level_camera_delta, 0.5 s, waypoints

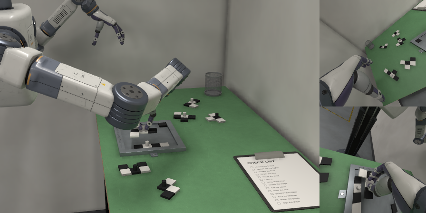R -53 554 1310, -1 100 -1, -96 -1 28, 6, tips 15 36 124, 24 57 125, 7 57 125, -10 42 58, -22 41 53. L -219 359 1763, 0 100 0, -98 0 -19, 96, tips 15 12 123, 21 -106 124, 4 -106 125, -13 -107 122, -28 -104 102. Base. Camera 1432, 0 35 94, 100 0 0

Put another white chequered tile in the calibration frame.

R478523498501478501494t500505498i500498499m500496498r500501499l500500500 L500500500 B500500500
